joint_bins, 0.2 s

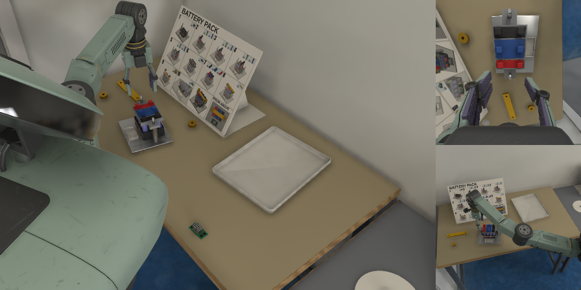R joints -47 103 90 42 82 100 -43, 840 297 138, 0 0 -100, -74 68 0, 65. Torso joints 619. Base. Camera -120 -397 925, 68 30 -67, 41 -91 0

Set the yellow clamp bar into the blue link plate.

128 128 128 129 128 128 127 138 128 135 148 124
